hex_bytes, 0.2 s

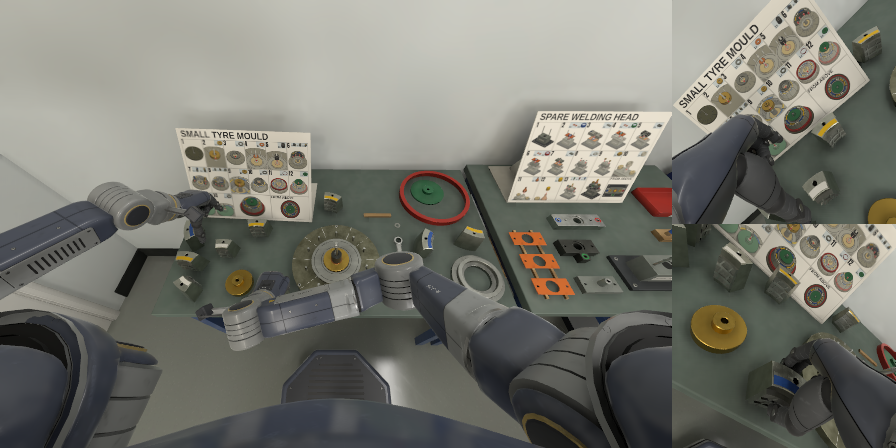R -173 658 205, 1 100 0, 1 0 100, 34, tips 15 22 124, 24 72 125, 6 71 126, -10 42 56, -22 42 51. L -339 532 368, 0 100 0, -17 0 -98, 63, tips 15 8 124, 15 -97 126, 6 -43 74, -10 -40 66, -21 -39 59. Base. Head 0 56. Camera 704, 0 83 56, 100 0 0

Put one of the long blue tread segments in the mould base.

7F380E704800800800CC5800800800800800800800800800800800800800800800800800800800800800574800800800800800800800800800800800800800800800800800800800800
